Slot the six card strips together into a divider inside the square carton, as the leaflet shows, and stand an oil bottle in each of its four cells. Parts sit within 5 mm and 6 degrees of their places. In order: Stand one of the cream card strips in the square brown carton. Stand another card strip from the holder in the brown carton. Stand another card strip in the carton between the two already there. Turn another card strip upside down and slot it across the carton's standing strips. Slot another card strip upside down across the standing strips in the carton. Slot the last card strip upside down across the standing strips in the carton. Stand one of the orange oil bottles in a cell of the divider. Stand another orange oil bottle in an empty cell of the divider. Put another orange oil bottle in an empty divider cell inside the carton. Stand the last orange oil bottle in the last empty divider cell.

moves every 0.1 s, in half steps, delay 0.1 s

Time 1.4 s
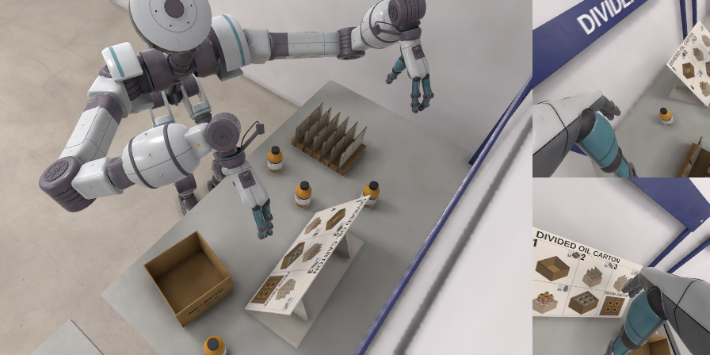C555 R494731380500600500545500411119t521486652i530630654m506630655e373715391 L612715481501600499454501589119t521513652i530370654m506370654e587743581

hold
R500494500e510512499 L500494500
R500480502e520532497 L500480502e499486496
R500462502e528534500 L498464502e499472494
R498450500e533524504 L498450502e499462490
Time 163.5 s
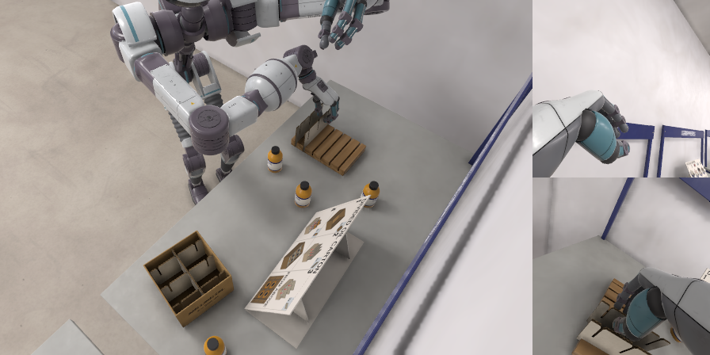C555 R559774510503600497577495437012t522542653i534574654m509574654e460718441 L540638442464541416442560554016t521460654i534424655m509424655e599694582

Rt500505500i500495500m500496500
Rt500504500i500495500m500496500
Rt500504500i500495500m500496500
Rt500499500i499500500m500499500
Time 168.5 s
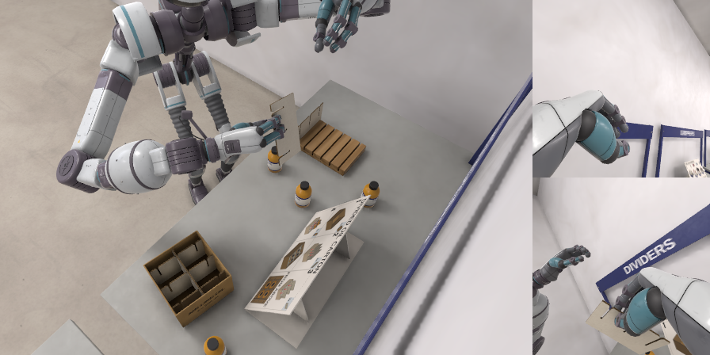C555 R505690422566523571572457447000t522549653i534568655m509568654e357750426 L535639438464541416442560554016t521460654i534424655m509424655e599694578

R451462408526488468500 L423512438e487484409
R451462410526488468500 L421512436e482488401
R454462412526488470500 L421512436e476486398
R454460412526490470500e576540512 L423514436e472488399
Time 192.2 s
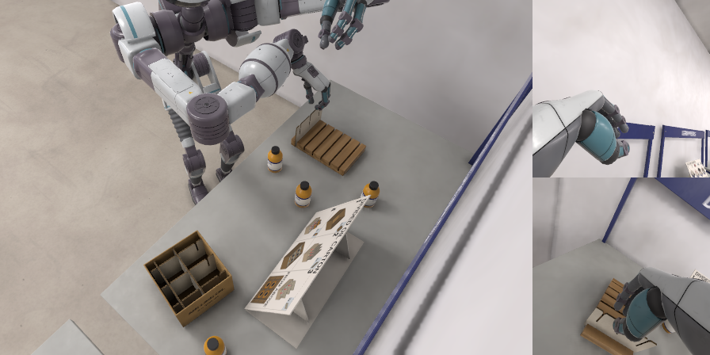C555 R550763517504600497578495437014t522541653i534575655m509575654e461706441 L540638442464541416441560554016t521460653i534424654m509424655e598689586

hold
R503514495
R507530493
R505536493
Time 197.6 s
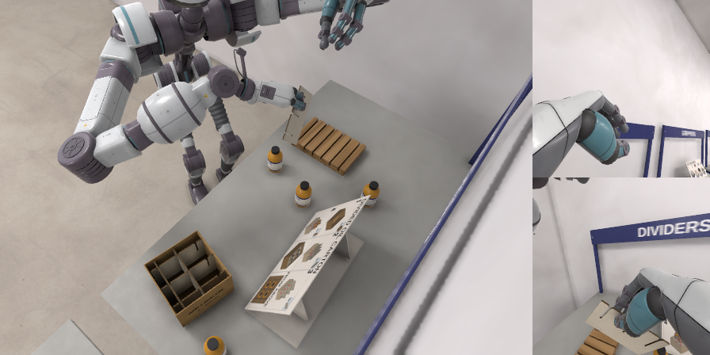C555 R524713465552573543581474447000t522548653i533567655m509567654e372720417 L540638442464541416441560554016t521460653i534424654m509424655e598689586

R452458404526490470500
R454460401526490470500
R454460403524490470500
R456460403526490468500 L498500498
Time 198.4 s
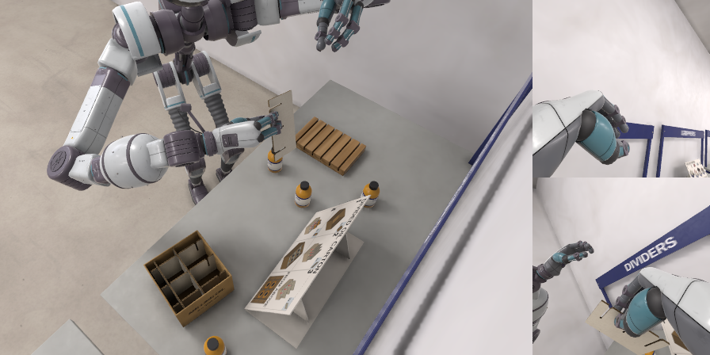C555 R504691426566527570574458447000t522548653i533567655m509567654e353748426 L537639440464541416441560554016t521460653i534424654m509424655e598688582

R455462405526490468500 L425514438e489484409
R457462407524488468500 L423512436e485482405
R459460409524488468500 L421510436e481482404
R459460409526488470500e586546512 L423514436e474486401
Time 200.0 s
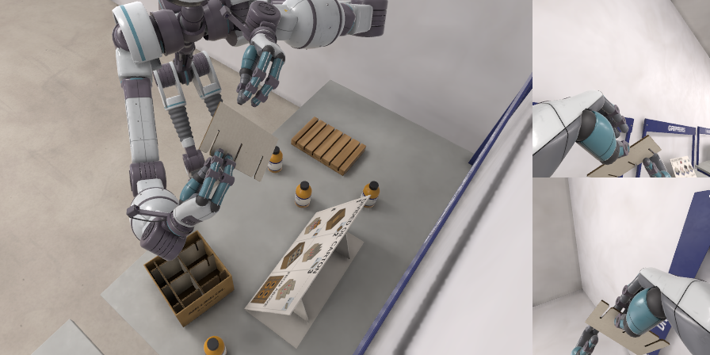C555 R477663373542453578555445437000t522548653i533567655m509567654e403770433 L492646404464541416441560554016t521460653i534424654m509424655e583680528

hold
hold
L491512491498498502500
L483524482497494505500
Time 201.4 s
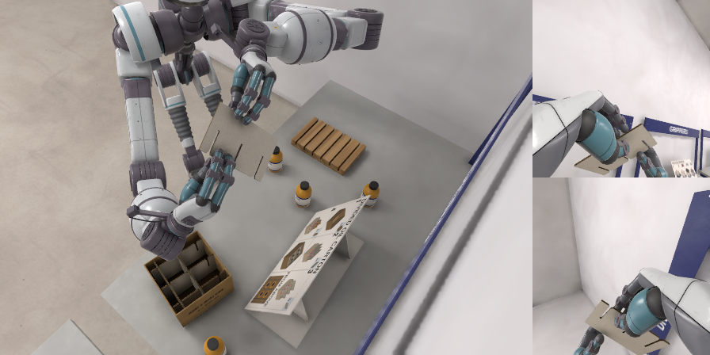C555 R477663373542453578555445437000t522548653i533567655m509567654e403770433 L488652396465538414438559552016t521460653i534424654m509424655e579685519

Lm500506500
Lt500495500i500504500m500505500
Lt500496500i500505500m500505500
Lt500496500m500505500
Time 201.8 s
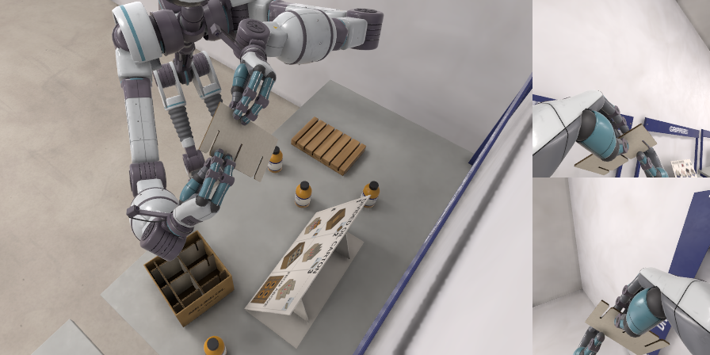C555 R477663373542453578555445437000t522548653i533567655m509567654e403770433 L488652396465538414438559552006t522455653i534428654m509430655e579685519

Lt500496500i500505500m500505500
Lt500499500m500501500
Lt501492497i499503499m499504498
Lt502483494i498506497m499507496
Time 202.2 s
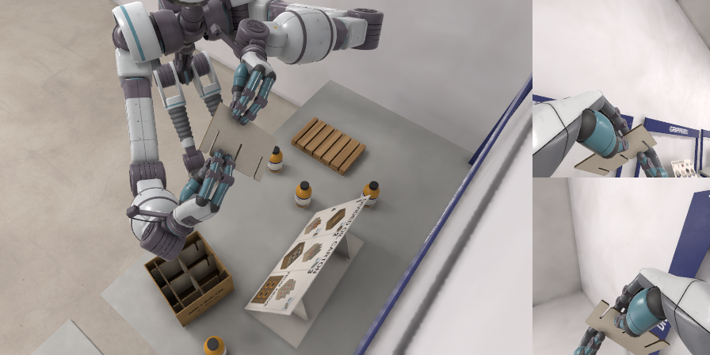C555 R477663373542453578555445437000t522548653i533567655m509567654e403770433 L488652396465538414438559552001t521454654i534432655m510433655e579685519

Lt502478491i497508496m499510494
Lt502479492
Li498509497m498510495
hold
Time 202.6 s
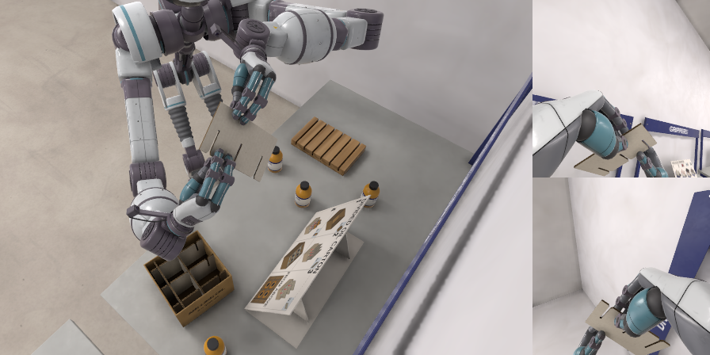C555 R477663373542453578555445437000t522548653i533567655m509567654e403770433 L488652396465538414438559552000t522452653i533432654m510433654e578685519

hold
Lt504480493
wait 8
Rt501508498i499496499m500497499
Rt501500500i500499500m500499500
Rt500499500i500501500m500501500
hold
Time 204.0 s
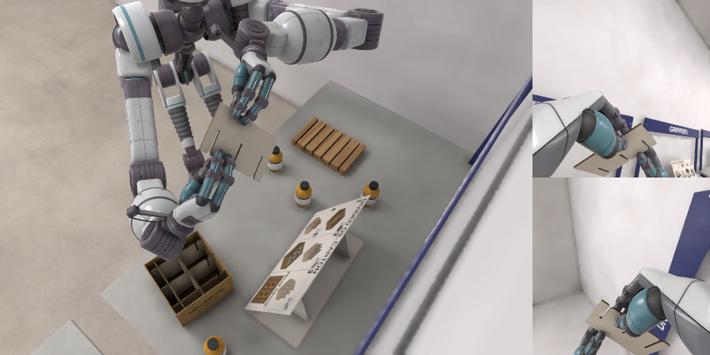C555 R477663373542453578555445437001t522546653i534568655m509567655e403770433 L488652396465538414438559552000t521452653i533433655m508433654e579685519

Rt500500499i500501500m500501500
Rt500499500i500501500m500502500
Rt500495500i500506500m500506500
Rt500494500i500507499m500507500
Ri500505500
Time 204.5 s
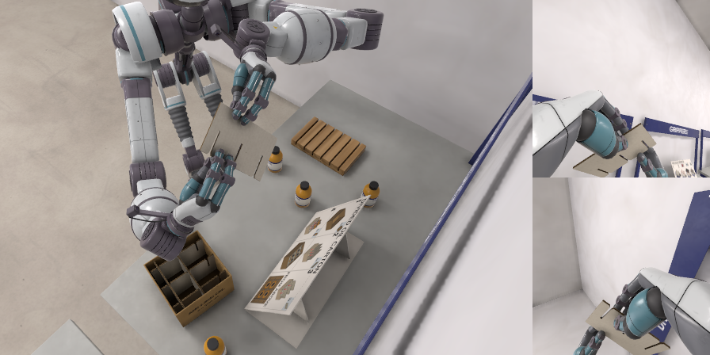C555 R477663373542453578555445437008t522543653i534572655m509571654e403770433 L488652396465538414438559552000t521452653i533432655m508433654e579685519

Rt500498500i500502500
Rt500501500
hold
R497504492t500501500
R489512477
R485516468
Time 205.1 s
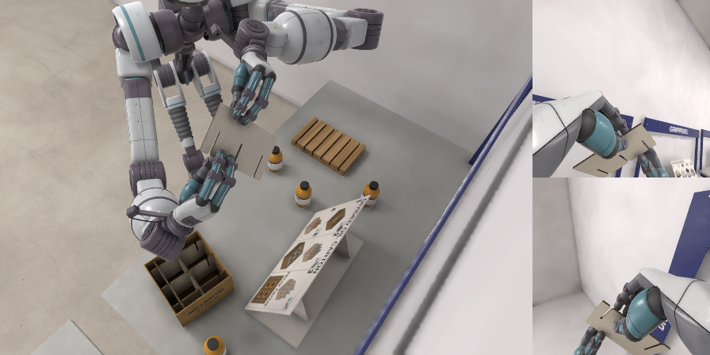C555 R477663372542453578555445437014t522541653i534575655m509575655e403770433 L488652396465538414438559552000t521452653i533432655m508433654e578685519

R485516466
R489512475
hold
hold
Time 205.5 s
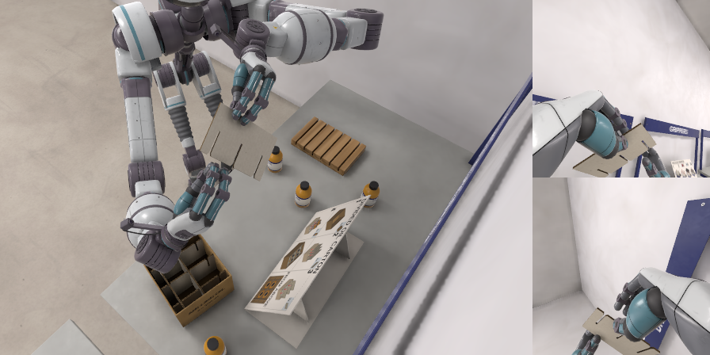C555 R474666366542453578555445437014t522541653i534575655m509575655e403767431 L487652396465538414438559552000t521452653i533432655m508433654e578685519

hold
hold
R488506500495502505500
R474510500487502512500
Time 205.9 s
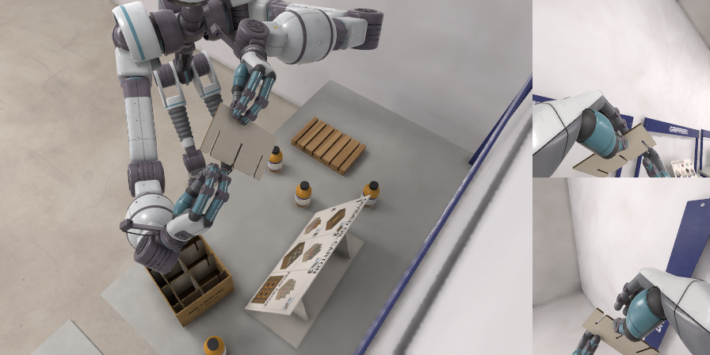C555 R474666366542453578555445437014t522541653i534575655m509575655e403767431 L488652396465538414438559552000t521452653i533432655m508433654e579685519

R458514500480504519500 L498500500
R445516499477506523500
R439520500473506526500
R440520502473506526500e419464481 L498502500
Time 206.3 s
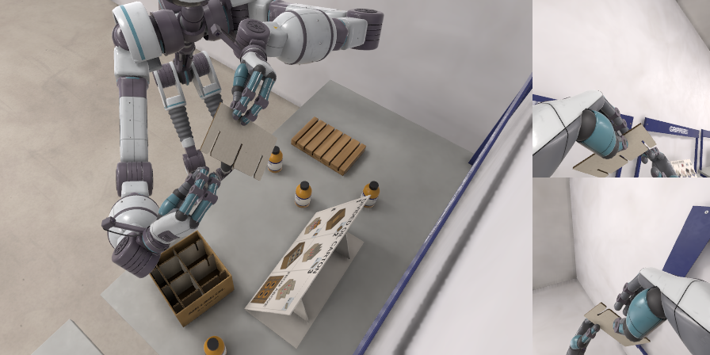C555 R466670366549468581560445442014t522541653i534575655m509575655e392764428 L488652396465538414438559552000t521452653i533432655m508433654e579685519

R442520502471506526500 L495512495503504495500e501492504
R440520502472506528500 L490526489507510491500e505498507
R440520502472506528500 L484542484510516484500e505500507
R442520504472506528500 L477556481511522480500e505500507
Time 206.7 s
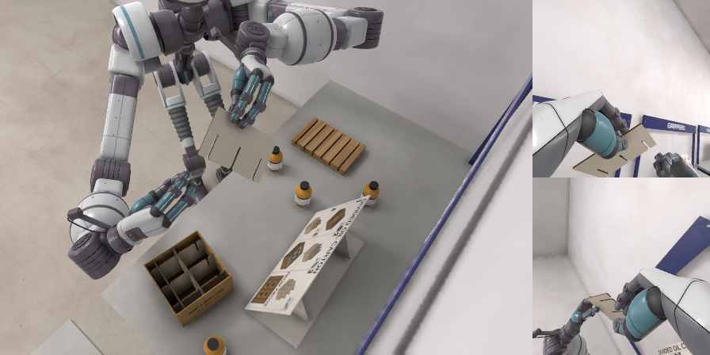C555 R453676367557495582568446450014t522541653i534575655m509575655e376756425 L486655395464541417442560555000t521452653i533432655m508433654e579684520

R444520504472506528500 L475562477513524478500e503494506
R442518504471506526500 L473562478515526478500
R442520504471506526500 L473564478515526476500
R442520504474506528500 L471566478515526476500
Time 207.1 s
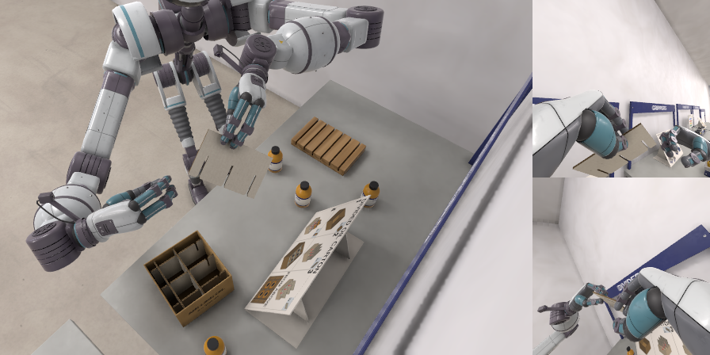C555 R441681367559523578576452457014t522541653i534575655m509575655e362748424 L481668391458555428462562569000t522452653i533432655m508433654e579683520

R442520504474506528500 L472566476515526478500e487474492
R442520506472506528500 L470566476515526478500e481458491
R444520506471506526500 L468564476515526476500e474454483
R444518506471506526500 L469564478515526476500e469456478
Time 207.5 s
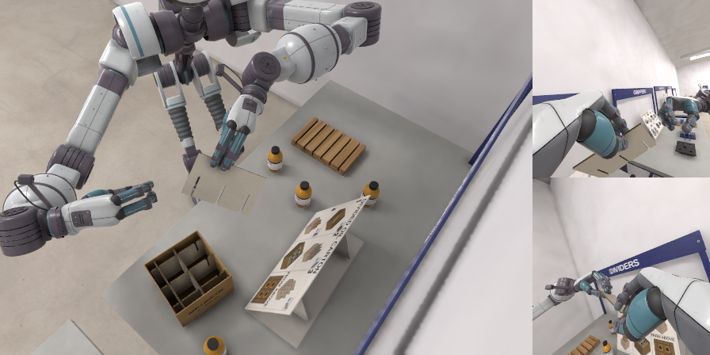C555 R429687368555549568583460462014t522541653i534575655m509575655e350742425 L474683386457570443487558580000t522452653i533432655m508433654e576678518

R444522506472506528500 L468566476515526476500e462452475
R444520506472506528500 L470566476515526476500
R446522505474506528500 L468564476515524476500
R445522508473506526500 L470564476515524478500
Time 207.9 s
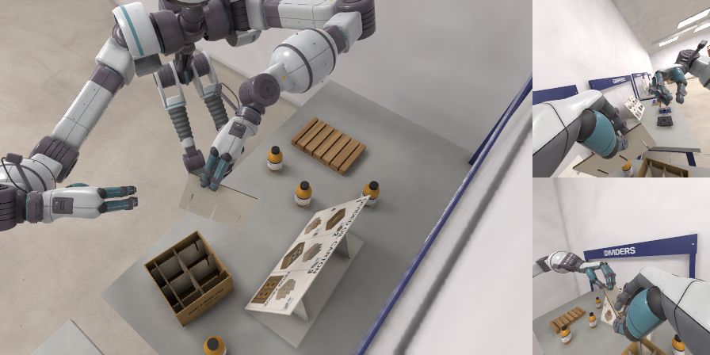C555 R416693369546571553588469465014t522541653i534575655m509575655e339736428 L468698382461582458513549586000t522452653i533432655m508433654e568669513

R445522508473506526500 L470566476515524478500
R447522507474506528500 L468566476515526476500
R448524507474506528500 L466568476515526476500e455534440
R448524507471506526500 L466566476515526476500
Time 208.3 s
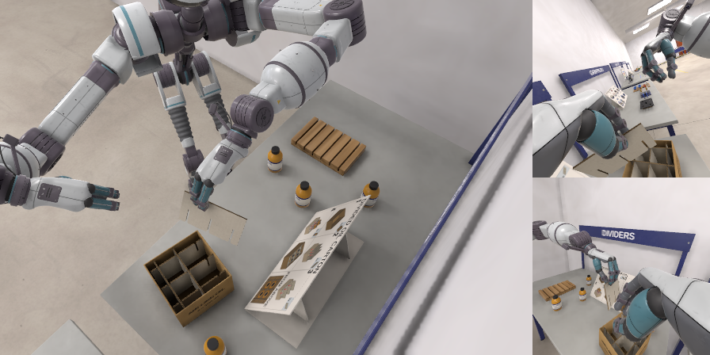C555 R404698370532588535592480465014t522541653i534575655m509575655e328732433 L462713377471592474536536586000t522452653i533432655m508433654e559670502

R447522507471504526500 L466566476515524476500
R445522508473504526500 L466568476515524476500
R448524507475506526500 L469564478513524478500
R453522509477506523500 L471560480511522480500e441528454
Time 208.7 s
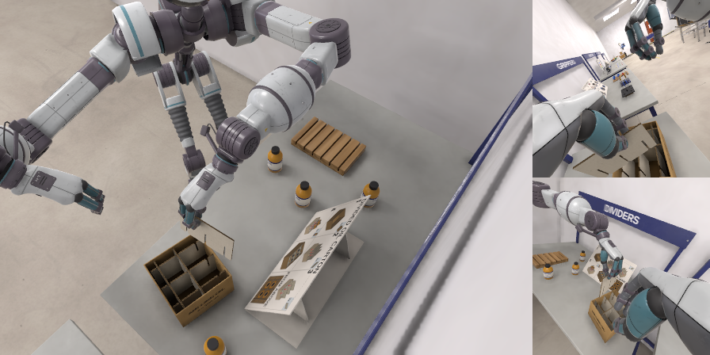C555 R392704371514598515593492465014t522541653i534575655m509575655e316729440 L455727372484598489556518581000t522452653i533432655m508433654e547679489

R465518507480504519500 L482552486506514487500
R475510506486502512500 L491540495503506494500
L500522500
R498500502498500502500 L502508500500500498500
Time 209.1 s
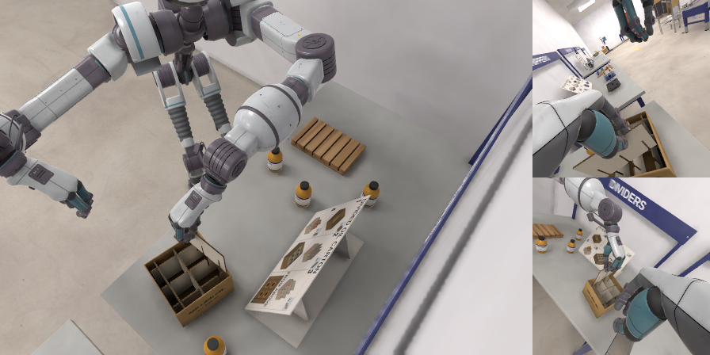C555 R383709371501600501592500462014t522541653i534575655m509575655e308727446 L451739370493600496566507575000t522452653i533432655m508433654e539685482

hold
hold
hold
hold
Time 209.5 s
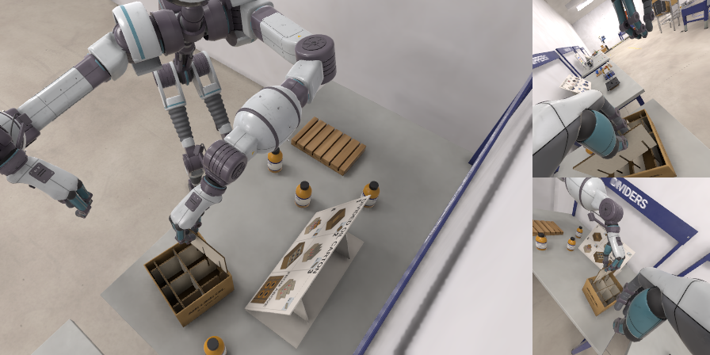C555 R383709371500600500592500462014t522541653i534575655m509575655e307727447 L451740370494600496566506574000t522452653i533432655m508433654e539685482

hold
L502508500498500500500
L502516500496500503500
L502520500
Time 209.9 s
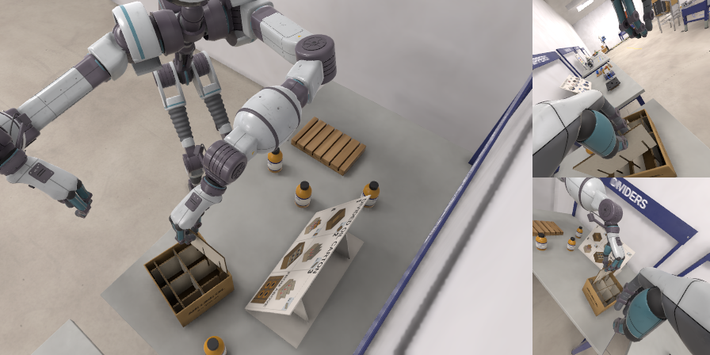C555 R383709372500600500592500462014t522541653i534575655m509575655e307727447 L452741370494600496566507574000t522452653i533432655m508433654e539685482

L500518500
L500512502500504500500
R500500500 L500508502500510500500
L503504504500514500500
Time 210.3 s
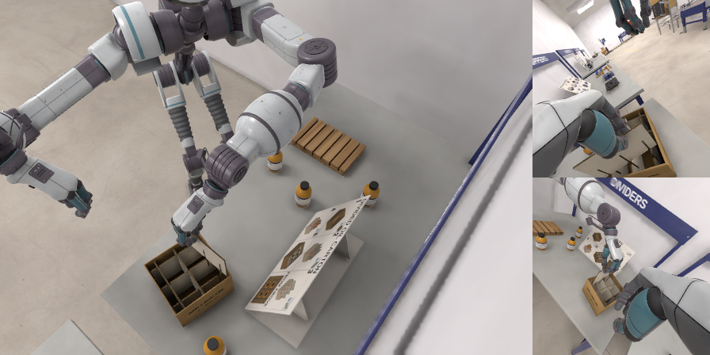C555 R383709372500600500592500462014t522541653i534575655m509575655e307727447 L452744370493600495568508573000t522452653i533432655m508433654e540688482

L505504503500518500500e499516496
L506500503500520500500
L505500503500518500500
L502502502500514500500
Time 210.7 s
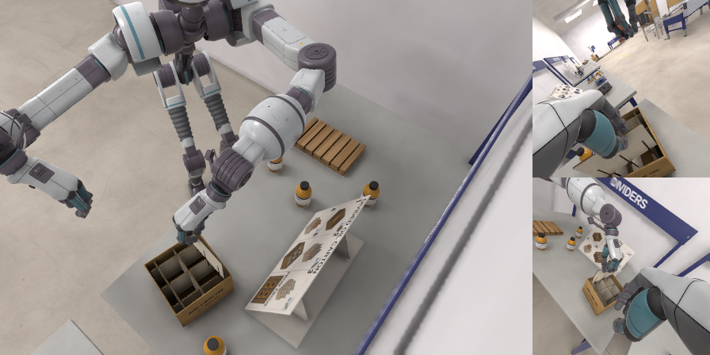C555 R383709372500600500592500462014t522541653i534575655m509575655e307727446 L453745371493600496577508563000t522452653i533432655m508433654e540692481

L502504502500510500500
L500506502500506500500
L500508500
L500510500
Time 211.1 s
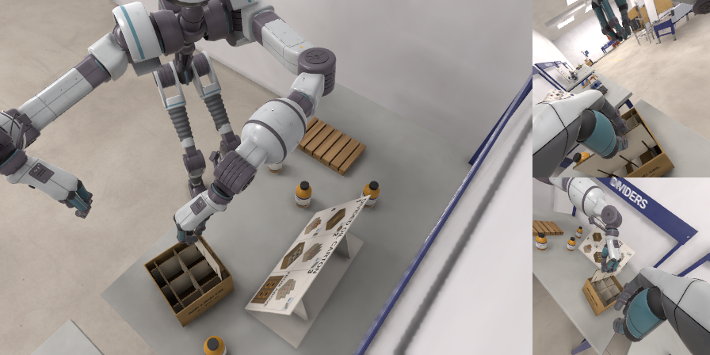C555 R383709371500600500592500462014t522541653i534575655m509575655e307727446 L453746371493600496581509558000t522452653i533432655m508433654e540696481

L500512500
L500514500
L500514500
L500516500
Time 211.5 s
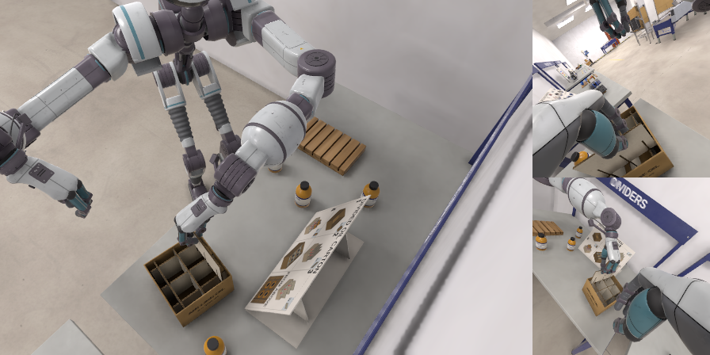C555 R383709372500600500592500462014t522541653i534575655m509575655e307727446 L453748371492600496581508558000t522452653i533432655m508433654e540697480

L500518500
L500520500
L500520500
L500520500
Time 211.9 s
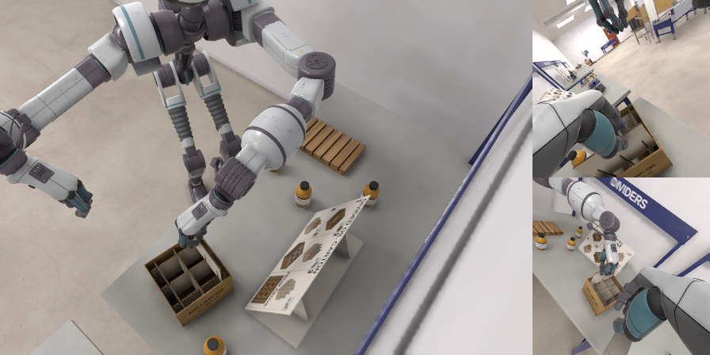C555 R383709372500600500592500462014t522541653i534575655m509575655e307727446 L453753371493600496581508558000t522452653i533432655m508433654e540700480

L498520500
L498520500e500504500
Re496496503 L500518500
hold
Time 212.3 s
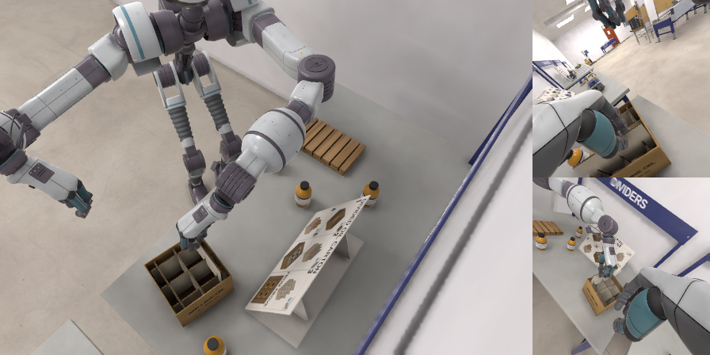C555 R383709371500600500592500462014t522541653i534575655m509575655e307727446 L453757371493600496581508558000t522452653i533432655m508433654e540702480

hold
hold
L500500500
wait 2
L500506500
L500510500
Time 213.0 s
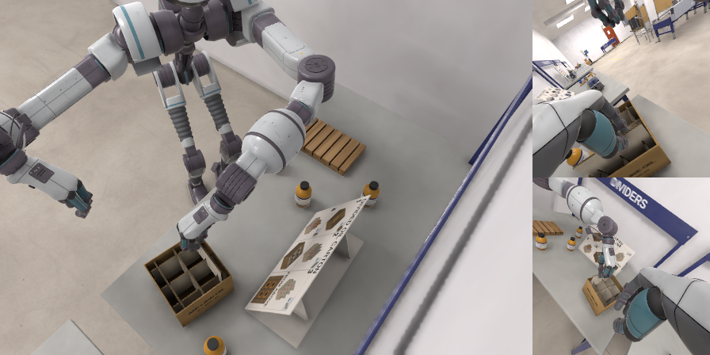C555 R383709372500600500592500462014t522541653i534575655m509575655e307726447 L453757371493600496581508558000t522452653i533432655m508433654e540702480

L502512500
L502512500
L500512500
L498514500502500500500
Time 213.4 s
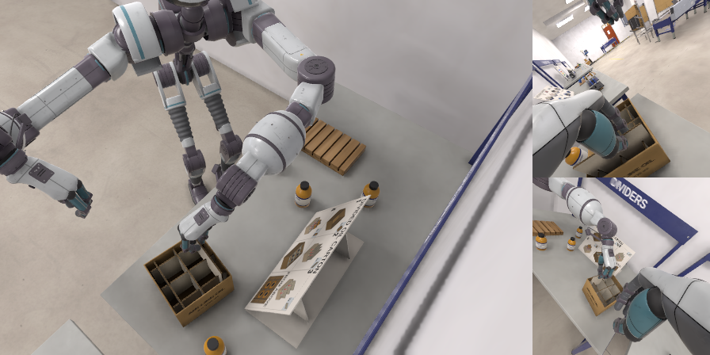C555 R383709372500600500592500462014t522541653i534575655m509575655e307726447 L453760371493600496581508558000t522452653i533432655m508433654e541704480

L500516500
L500518500
L500522500
L500526500
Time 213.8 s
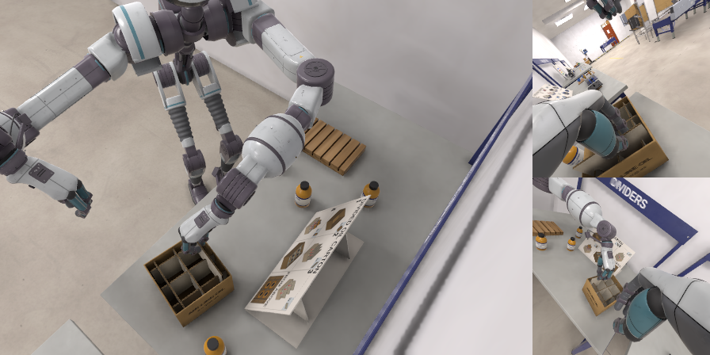C555 R383709372500600500592500462014t522541653i534575655m509575655e307726447 L453763371493600497581508558000t522452653i533432655m508433654e540706480

L500526500e500508500
L500522500
L500518500
L500514500
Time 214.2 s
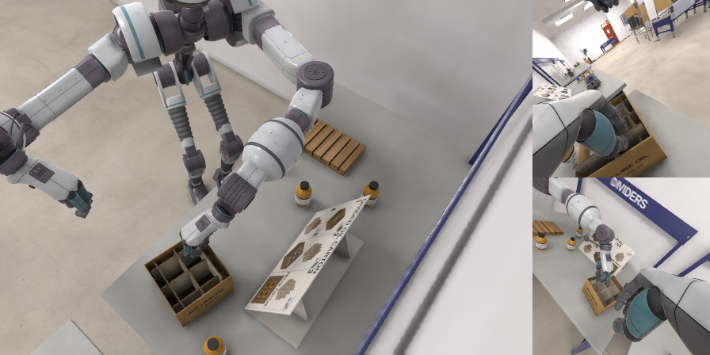C555 R383709371500600500592500462014t522541653i534575655m509575655e307726447 L453768371493600497581508558000t522452653i533432655m508433654e540708480

L500508500
hold
hold
hold
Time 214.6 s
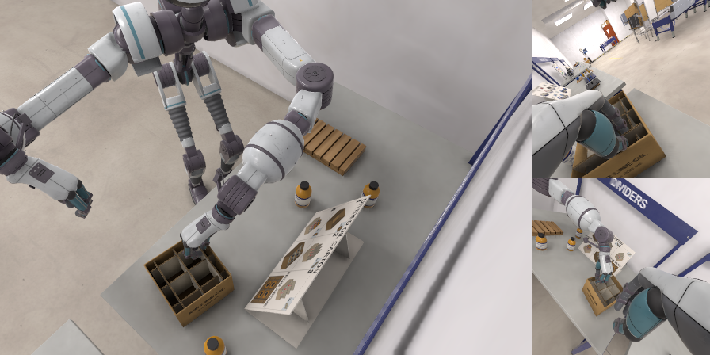C555 R383709372500600500592500462014t522541653i534575655m509575655e307726447 L453770371493600497581508558000t522452653i533432655m508433654e540709479

Lt501500500i500495501m501495500
Lt501500500
Lt500499500i499495501m501495500
Lt499500500i500495500m501494499
Li501495500m500494500
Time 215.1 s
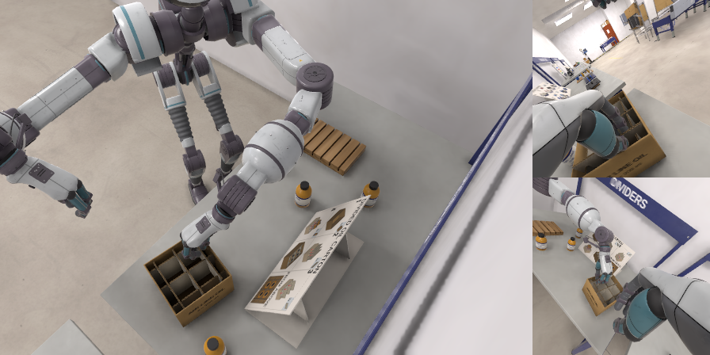C555 R383709372500600500592500462014t522541653i534575655m509575655e307726447 L453770371493600497581508558003t522452653i533427656m509428654e540709479

Li502495500m500496500
Li501498500
Li501500499m500501500
Li500501499
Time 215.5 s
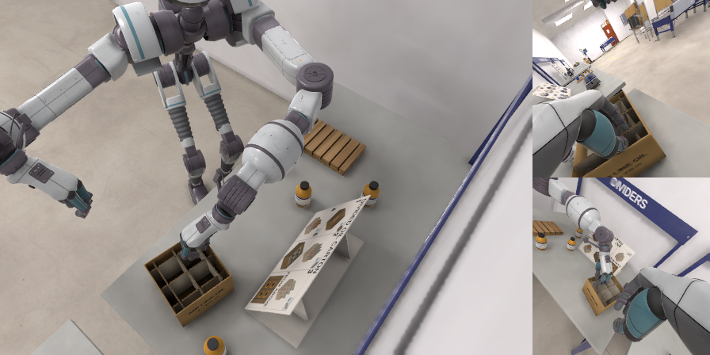C555 R383709372500600500592500462014t522541653i534575655m509575655e307726447 L453770371493600497581508558008t521452653i535423655m509424654e540709479

hold
Lt501500500
hold
L500498500t502500500
L500488500
L500476500t501500500
L500472500t499500500i499500500m499499500
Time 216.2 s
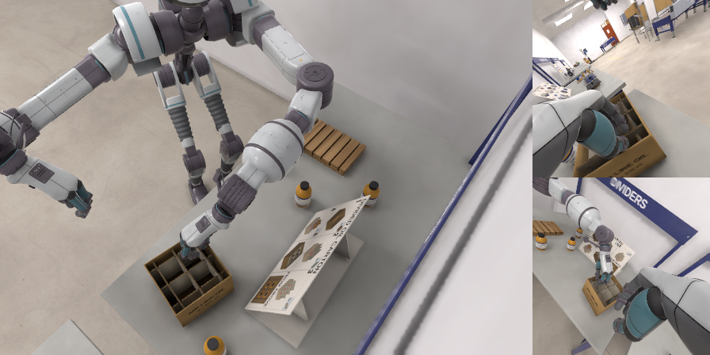C555 R383709371500600500592500462014t522541653i534575655m509575655e307726447 L453768371493600497581508558007t523452653i534423655m509424654e540709480

L500476502i498499500m498499500
L500486500i497499500
L500494500m498499500
Li498500500
